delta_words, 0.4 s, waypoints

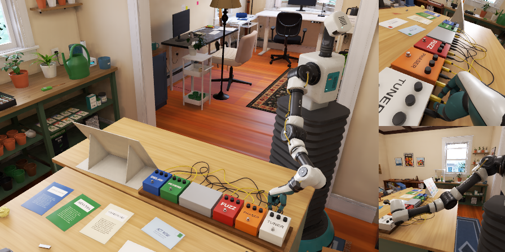R 370 1004 1057, -14 93 -33, -84 7 54, 3, tips 17 33 125, 16 58 126, 6 44 68, -10 41 60, -22 40 54. Base. Camera 1051, 0 48 88, 100 0 0

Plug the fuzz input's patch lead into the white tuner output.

R right 1 away 1 tipaway 0 open 7t500494500i499506500m500499500r500500500l500500500 B500500500
